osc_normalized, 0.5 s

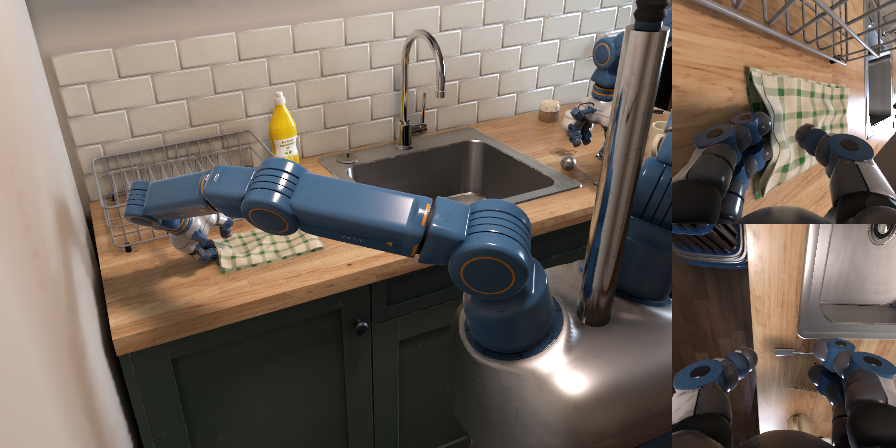R 418 -401 1047, 9 0 -100, 100 0 9, 50, tips 0 -37 116, 15 36 117, -15 36 117. L 556 487 955, 37 -60 -71, 0 -76 65, 20, tips 0 22 116, 15 -21 118, -15 -21 118. Camera -603 672 1604, 81 -33 -48, -39 -92 -5

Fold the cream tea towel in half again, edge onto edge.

[0.000, 0.000, 0.000, 0.000, 0.000, 0.000, 0.13, 0.000, 0.000, 0.000, 0.000, 0.000, 0.000, 0.000, 0.000, 0.000, -0.014, 0.202, 0.071, 0.371, -0.006, 0.012, 0.63, 0.000, 0.000, 0.000, 0.000, 0.000, 0.000, 0.000, 0.000, 0.000]
